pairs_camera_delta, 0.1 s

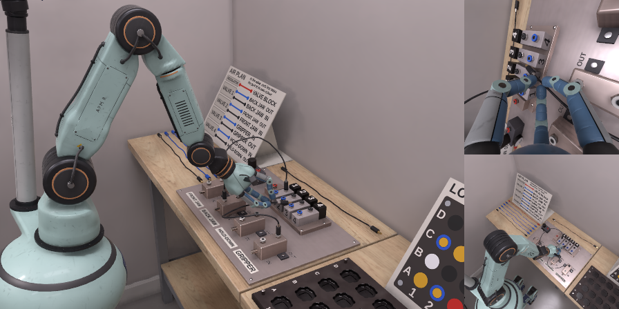R 98 130 1303, 72 57 39, -68 69 24, 9, tips 0 -18 146, 9 4 147, -9 4 147. Camera 755, -2 -90 -44

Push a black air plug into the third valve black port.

position x=+0 y=+0 z=+0 grip=+10 thumb thumb_x=+0 thumb_y=+0 thumb_z=+0 index index_x=+6 index_y=+5 index_z=+0 middle middle_x=-7 middle_y=+4 middle_z=+0
